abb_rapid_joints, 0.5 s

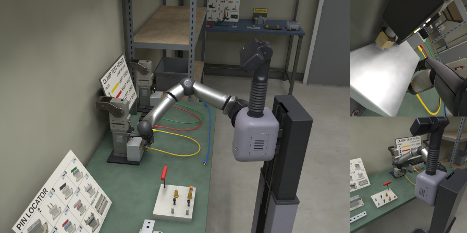R joints 114 28 40 84 96 87 -32, 522 -235 900, 1 0 -100, -21 -98 0, 24, tips 12 20 105, 18 57 105, 5 57 106, -8 34 53. Torso joints 768. Base. Camera 467 1251 1893, -5 -88 -48, -100 6 1
MoveAbsJ [113.6,27.9,40.1,84.4,96.2,87.2,-32.2], vmax, fine, tool0;
g_MoveTo 24.1;
Set_thumb [11.8,20.4,104.7];
Set_index [18.0,56.9,105.5];
Set_middle [5.1,57.3,105.7];
Set_ring [-8.4,33.9,52.7];
Set_torso [768.3];
Set_base [0.0,0.0,0.0];

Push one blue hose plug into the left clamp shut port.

MoveAbsJ [122.5,31.6,39.4,96.4,92.9,87.7,-23.4], vmax, fine, tool0;
g_MoveTo 23.0;
Set_thumb [12.3,21.2,104.7];
Set_index [18.9,57.0,105.4];
Set_middle [5.2,56.5,105.8];
Set_ring [-8.4,33.9,55.1];
Set_base [0.2,0.1,0.0];
